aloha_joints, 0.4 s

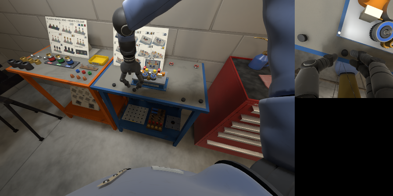R joints 125 11 -123 115 -53 21 -74, 639 48 56, 0 0 -100, -9 -100 0, 34, tips 0 -29 176, 15 27 178, -15 28 178. Torso joints 605. Base. Camera 133 -9 536, 63 -4 -77, -7 -100 0
[2.183, 0.200, -2.149, 2.009, -0.930, 0.366, -1.296, 0.22, 0.000, -0.029, 0.176, 0.015, 0.027, 0.178, -0.015, 0.028, 0.178, 0.605, 0.000, 0.000, 0.000]

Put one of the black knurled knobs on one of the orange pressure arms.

[2.167, 0.196, -2.155, 2.007, -0.927, 0.351, -1.297, 0.22, 0.000, -0.029, 0.176, 0.015, 0.027, 0.178, -0.015, 0.028, 0.178, 0.605, 0.000, 0.000, 0.000]
